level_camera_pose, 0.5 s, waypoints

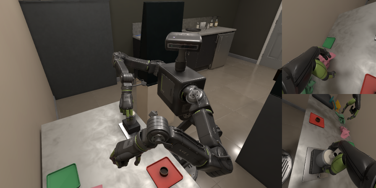R -70 590 708, 0 100 1, 3 1 -100, 52, tips 14 13 124, 24 81 125, 7 80 125, -10 40 63, -21 39 56. L -55 523 359, 0 100 0, 99 0 -13, 50, tips 16 -14 124, 24 -80 125, 6 -80 125, -10 -40 66, -22 -39 60. Base. Camera 1523, 0 53 85, 100 1 0
R483648427500600501503501400052t500500500i500500500m500500500r500500500l500500500 L486631340500600500599500487050t500500500i500500500m500500500r500500500l500500500 B500500500

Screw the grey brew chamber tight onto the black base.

R483648427500600501432501427037t501515498i500491499m499493499r500500495l500501496 L486631340500600500599500487051l500499499
